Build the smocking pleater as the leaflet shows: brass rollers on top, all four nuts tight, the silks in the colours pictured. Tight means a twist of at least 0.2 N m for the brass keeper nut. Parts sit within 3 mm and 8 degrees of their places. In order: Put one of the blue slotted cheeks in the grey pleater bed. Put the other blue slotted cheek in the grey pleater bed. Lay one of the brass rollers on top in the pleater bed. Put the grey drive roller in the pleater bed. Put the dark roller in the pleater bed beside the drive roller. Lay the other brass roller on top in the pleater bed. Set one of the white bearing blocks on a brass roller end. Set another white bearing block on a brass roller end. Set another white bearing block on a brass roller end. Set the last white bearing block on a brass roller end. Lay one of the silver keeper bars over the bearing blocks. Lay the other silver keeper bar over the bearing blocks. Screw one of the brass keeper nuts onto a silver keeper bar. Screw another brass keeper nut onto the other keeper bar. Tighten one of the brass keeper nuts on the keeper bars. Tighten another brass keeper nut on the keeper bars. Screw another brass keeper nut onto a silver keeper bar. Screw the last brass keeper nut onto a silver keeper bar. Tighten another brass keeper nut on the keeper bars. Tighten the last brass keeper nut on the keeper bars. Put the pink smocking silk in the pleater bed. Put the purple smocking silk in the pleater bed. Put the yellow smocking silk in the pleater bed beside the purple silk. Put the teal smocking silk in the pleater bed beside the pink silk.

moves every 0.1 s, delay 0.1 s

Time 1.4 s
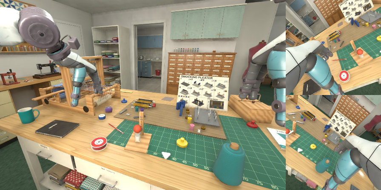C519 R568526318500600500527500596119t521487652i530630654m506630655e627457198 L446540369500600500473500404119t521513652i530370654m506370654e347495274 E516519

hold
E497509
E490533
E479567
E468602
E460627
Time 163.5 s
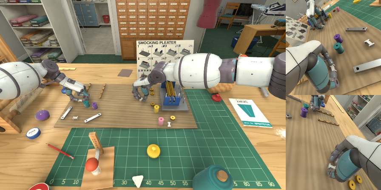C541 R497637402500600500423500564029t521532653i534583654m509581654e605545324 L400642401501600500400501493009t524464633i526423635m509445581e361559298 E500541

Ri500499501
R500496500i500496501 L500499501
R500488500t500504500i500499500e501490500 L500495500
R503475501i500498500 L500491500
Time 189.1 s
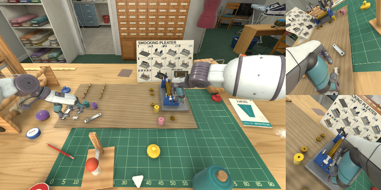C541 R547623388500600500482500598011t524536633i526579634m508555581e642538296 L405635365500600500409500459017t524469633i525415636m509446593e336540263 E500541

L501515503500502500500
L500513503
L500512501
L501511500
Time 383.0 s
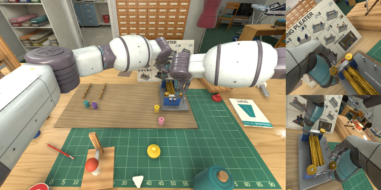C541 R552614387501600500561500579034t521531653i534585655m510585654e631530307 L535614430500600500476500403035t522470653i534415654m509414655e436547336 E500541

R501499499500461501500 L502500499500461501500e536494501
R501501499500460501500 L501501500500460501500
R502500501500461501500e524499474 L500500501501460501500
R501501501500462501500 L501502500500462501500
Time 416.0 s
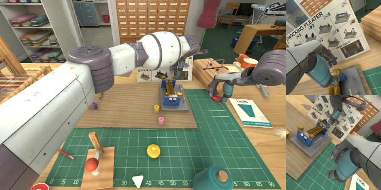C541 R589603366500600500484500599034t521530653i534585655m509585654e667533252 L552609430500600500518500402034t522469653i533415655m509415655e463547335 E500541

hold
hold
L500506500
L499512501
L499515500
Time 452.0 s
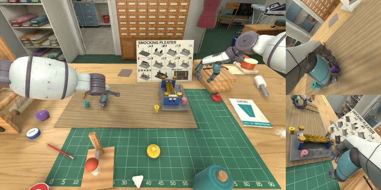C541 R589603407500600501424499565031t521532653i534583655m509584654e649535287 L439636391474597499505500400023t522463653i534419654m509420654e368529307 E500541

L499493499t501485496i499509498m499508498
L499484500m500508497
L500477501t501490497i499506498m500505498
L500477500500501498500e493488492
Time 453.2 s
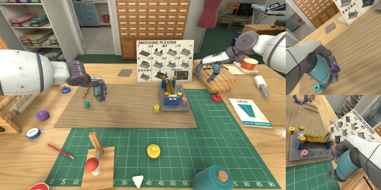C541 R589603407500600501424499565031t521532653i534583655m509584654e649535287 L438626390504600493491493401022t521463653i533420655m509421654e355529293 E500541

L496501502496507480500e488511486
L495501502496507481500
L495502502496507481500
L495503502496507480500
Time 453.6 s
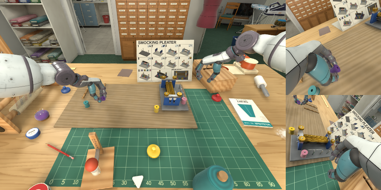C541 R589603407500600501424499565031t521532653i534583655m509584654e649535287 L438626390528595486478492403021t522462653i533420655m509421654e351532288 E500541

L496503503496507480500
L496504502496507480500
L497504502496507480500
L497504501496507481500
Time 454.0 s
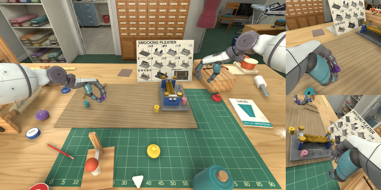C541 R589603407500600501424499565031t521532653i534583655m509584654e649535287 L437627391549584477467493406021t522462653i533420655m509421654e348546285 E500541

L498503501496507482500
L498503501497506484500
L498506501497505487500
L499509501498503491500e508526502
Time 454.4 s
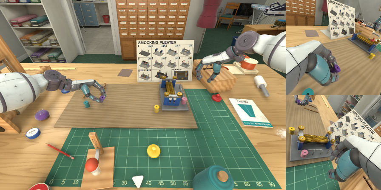C541 R589603407500600501424499565031t521532653i534583655m509584654e649535287 L437627391565569467457498410021t522462653i533420655m509421654e350559285 E500541

L500513500499502494500e507523501
L500515499t501487496i500507498m499506498e505518499
L500515499499500499500t500489497i500506498e504514500
L501513500t500490498m499505499e504512500
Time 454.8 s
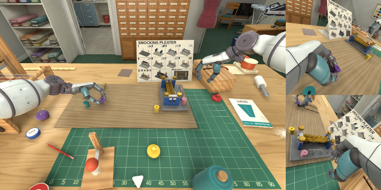C541 R589603407500600501424499565031t521532653i534583655m509584654e649535287 L437632391570562464454501411021t522462653i533420655m509421654e353568285 E500541

L500509500i499505499e502508500
Lt501492498i499504499m500504499
Lt500497499i500501500m500501499
Lt500500499i501500500m500500499
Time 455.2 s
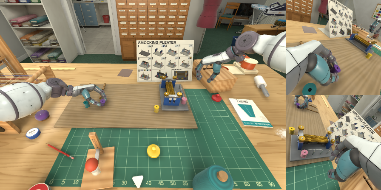C541 R589603407500600501424499565031t521532653i534583655m509584654e649535287 L437635391570562464454500411022t521463653i534420654m509420654e354571285 E500541

Li500499500m500499500
Lt500499500i500500499m500501500
Lt500499500i499500500m500501500
Lt500502500i500498500m500498499
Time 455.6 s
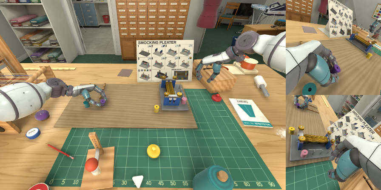C541 R589603407500600501424499565031t521532653i534583655m509584654e649535287 L437635391570562464454500411025t521465653i534419654m509419654e354571285 E500541

Lt500503500i500496500m500496499
Lm500496500
Li500498500
Lt501503500i500498500
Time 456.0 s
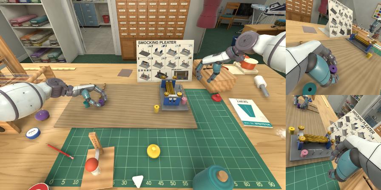C541 R589603407500600501424499565031t521532653i534583655m509584654e649535287 L437635391570562464454500411030t521467653i534416654m509416654e354571285 E500541

Lt501506500i500495500m500495500
Lt501507500i500494500m500494500
hold
hold
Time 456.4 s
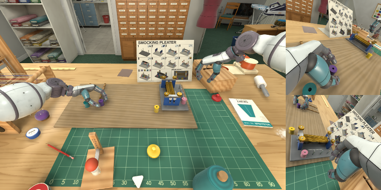C541 R589603407500600501424499565031t521532653i534583655m509584654e649535287 L437635391570562464454500411042t522473653i534411654m509410654e354571285 E500541

hold
L500499500
L496493502
L493486504
L490481506
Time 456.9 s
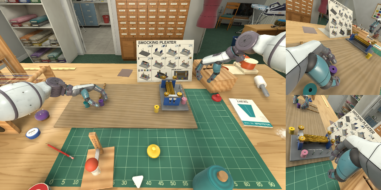C541 R589603407500600501424499565031t521532653i534583655m509584654e649535287 L436633392570562464454500411045t522475653i534410654m509409654e353571285 E500541

L490480505500500501500
L493482504502500503500
L497485502504500506500
L501490499506500510500
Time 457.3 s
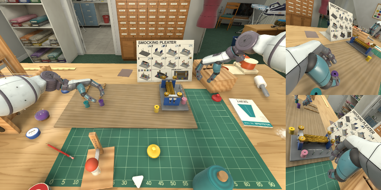C541 R589603407500600501424499565031t521532653i534583655m509584654e649535287 L433626394568564465454501411045t522475653i534409654m509409654e352568285 E500541

L503491497507500514500e492476496
L506491497508500517500
L507491497509500518500
L507493496509500518500
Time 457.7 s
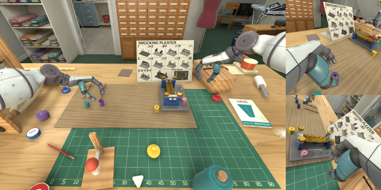C541 R589603407500600501424499565031t521532653i534583655m509584654e649535287 L433623393557577471454500411045t522475653i534409654m509409654e349560284 E500541

L507492497510500518500
L507491497509500518500
L507492496509500518500
L507492496509500518500e500475503
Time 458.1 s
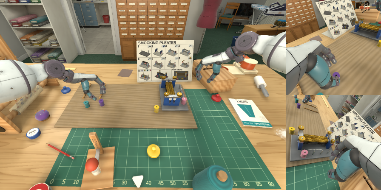C541 R589603407500600501424499564031t521532653i534583655m509584654e649535287 L435621392533593483454500411045t522475653i534409654m509409654e347550283 E500541

L507493496509501518500
L507493496509501517500
L506494497508500515500
L505496498506500512500
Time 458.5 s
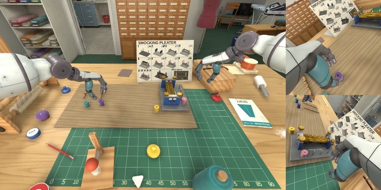C541 R589603407500600501424499565031t521532653i534583655m509584654e649535287 L437618391510599496454500411045t522475653i534409654m509409654e347542284 E500541

L503498499504500508500
L502499499
hold
L500500500500500501500
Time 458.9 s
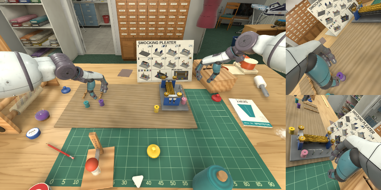C541 R589603407500600501424499565031t521532653i534583655m509584654e649535287 L438617391500600501454501411045t522475653i534409654m509409654e348540285 E500541

hold
L500500500
hold
hold
L498506501500503499500t500497500i500502500m500503500
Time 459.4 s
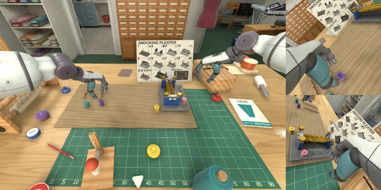C541 R589603407500600501424499565031t521532653i534583655m509584654e649535287 L438617391499600501454500411045t522475653i534409654m509409654e348540285 E500541

L496511502499505499500t500495500i500504500m500504500
L496516502499504499500m500504500
L499515502t500501500i500500501m500499500e502502503
L500511500t500497500i500501500m500502500
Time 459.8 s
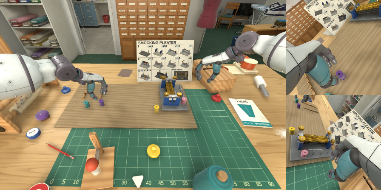C541 R589603407500600501424499565031t521532653i534583655m509584654e649535287 L437622391501600500450500413037t522470653i534413654m509413654e349541286 E500541

Lt500501500m500501500
Lt500499500m500501500
Lt500493499i499505499m500503499
L500501500t500501500i500499500m500499500
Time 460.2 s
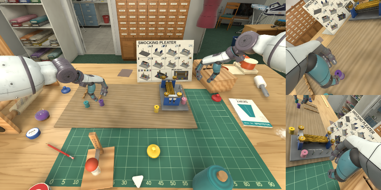C541 R589603407500600501424499565031t521532653i534583655m509584654e649535287 L437623391501600500450500414036t522470653i534414654m509414654e349541286 E500541

L500505500t500495500i500502500m500503500
L499511500t500501501i500498501m500499501
L499516499t500494499i500503500m500503500
L499517500t499503500i500500501m500499500
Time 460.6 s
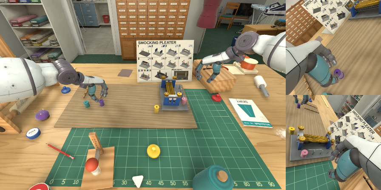C541 R589603407500600501424499565031t521532653i534583655m509584654e649535287 L436626391500600500450500413031t522467653i534415655m509415654e349542286 E500541

L500516500
L500515500i500499500
L500511500
hold
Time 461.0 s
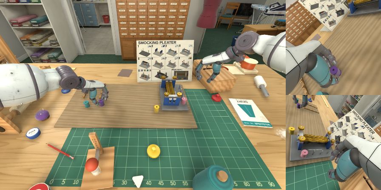C541 R589603407500600501424499565031t521532653i534583655m509584654e649535287 L436633391501600500450500413034t521469653i534415655m509415654e350545287 E500541

hold
Lt500499500i500502500m500501500
Lt500495500i500505500m500505500
Lt500492500i500508500m500508500
Lt500490500i500505500m500510500
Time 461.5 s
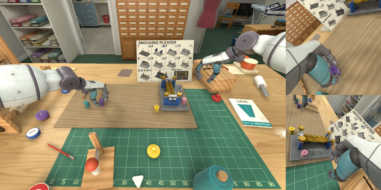C541 R589603407500600501424499565031t521532653i534583655m509584654e649535287 L436633391501600500450500413028t521467653i534418655m509417654e350546287 E500541

Lt500495500i500505500m500504500
Lt500501500i500501500m500499500
Lt501495498i499504498m500502498
Lt502488496i499507497m500506497
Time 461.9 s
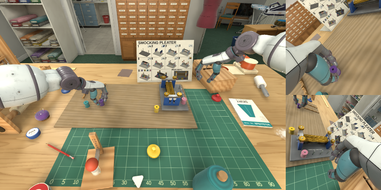C541 R589603407500600501424499565031t521532653i534583655m509584654e649535287 L436633391501600500450500413021t521464653i534422655m509422654e350546287 E500541

Li499506498m500505498
hold
Lt501490498
hold
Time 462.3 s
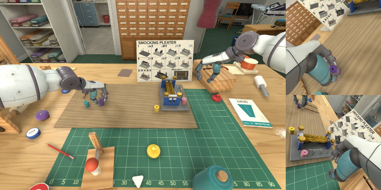C541 R589603407500600501424499565031t521532653i534583655m509584654e649535287 L436633391501600500450500413018t521462652i534422654m509423654e350546287 E500541

hold
Lt501489497i499507498m499505498e501493502
Le503485505
Lt501488497e504480506
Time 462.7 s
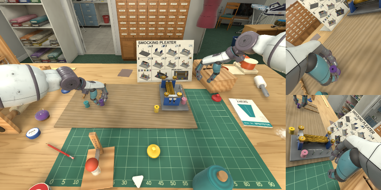C541 R589603407500600501424499565031t521532653i534583655m509584654e649535287 L436633391501600500450500413018t521462653i534422654m509423653e350545287 E500541

Li499508498m500505499e505479507
L500500500e505478506
Le507478508
Le507478507
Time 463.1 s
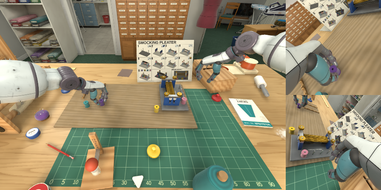C541 R589603407500600501424499565031t521532653i534583655m509584654e649535287 L436633391501600500450500413018t521461653i534423654m509424654e352536290 E500541

Le508477507
Le507481506
L500500500
L500502499500500501500
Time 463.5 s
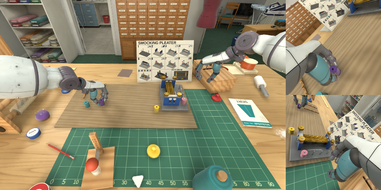C541 R589603407500600501424499565031t521532653i534583655m509584654e649535287 L436633392501600500450500413018t521461653i534423654m509424654e354528292 E500541

hold
Lt502487496i498508498
Lm500505498
hold
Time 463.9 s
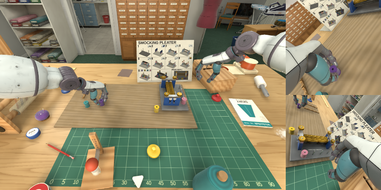C541 R589603407500600501424499565031t521532653i534583655m509584654e649535287 L436633391500600500450500413017t521461653i534423655m509424654e355527293 E500541

L500496500
L500488500e496501495
L505478502e496501495
L517472505
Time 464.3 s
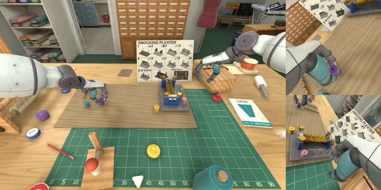C541 R589603407500600501424499565031t521532653i534583655m509584654e649535287 L436630391500600500450500413017t521461652i534423655m509424654e354527292 E500541

L531473508
L544480512t502486496i498509497m500506498e523490525
L552487515e530490531
L554490516t503485496e534492533
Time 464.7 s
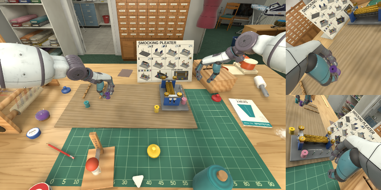C541 R589603407500600501424499565031t521532653i534583655m509584654e649535287 L450621395500600500450500413017t521461652i534423655m509424654e358525296 E500541

L554488515e535493531
L553490514e536495530
L553490514e538495529
L554489515e540494528
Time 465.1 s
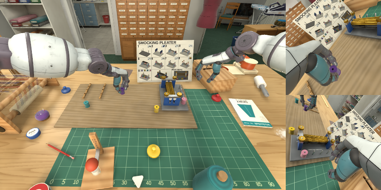C541 R589603407500600501424499565031t521532653i534583655m509584654e649535287 L471617401500600500450500413017t521461653i534423655m509424654e373522309 E500541

L555488515e541494526
L556490514e542498525
L556489514e543498523
L554489514e544497521
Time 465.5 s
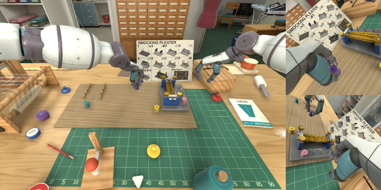C541 R589603407500600501424499565031t521532653i534583655m509584654e649535287 L494612407500600500450500413017t522461653i534423655m509424654e389520320 E500541

L554491513e546498520
L555490514e547499518
L555490514e548500516
L554488515e549500514
